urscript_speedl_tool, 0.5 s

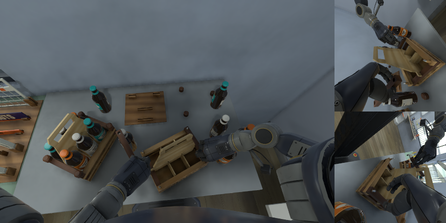R 153 627 187, -15 91 39, -89 5 -45, 30, tips 15 24 125, 24 69 125, 6 69 125, -10 40 66, -22 39 60. L -104 569 114, -22 83 51, -85 9 -52, 15, tips 16 -33 123, 24 -63 125, 6 -63 125, -10 -42 56, -22 -42 51. Base. Head -6 60. Camera 774, 0 87 50, 100 0 0

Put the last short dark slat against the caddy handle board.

speedl(in_tool([0.001, 0.000, 0.000, 0.00, 0.00, 0.00]), a=5) # right
rq_move(175) # right
set_thumb([0.000, 0.000, 0.000]) # right
set_index([0.000, 0.000, 0.000]) # right
set_middle([0.000, 0.000, 0.000]) # right
set_ring([0.000, 0.000, 0.000]) # right
set_little([0.000, 0.000, 0.000]) # right
speedl(in_tool([0.096, -0.012, -0.012, 0.03, 0.01, 0.07]), a=5) # left
rq_move(255) # left
set_thumb([0.000, 0.000, 0.000]) # left
set_index([0.000, 0.000, 0.000]) # left
set_middle([0.000, 0.000, 0.000]) # left
set_ring([0.000, 0.000, 0.000]) # left
set_little([0.000, 0.000, 0.000]) # left
set_base([0.000, 0.000, 0.000])
set_head([0.00, 0.00])
